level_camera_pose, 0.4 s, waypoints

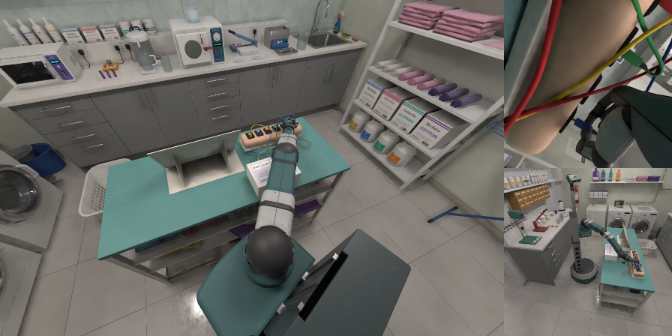R 277 702 974, 76 14 64, -62 -14 77, 0, tips 17 35 106, 19 55 108, 7 45 63. Base. Head -44 50. Camera 815, 0 77 64, 100 0 0
R569675494576514564438486577000t500500500i500500500m500500500 B500500500 E500500

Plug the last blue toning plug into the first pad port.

Rt502508497i501492496
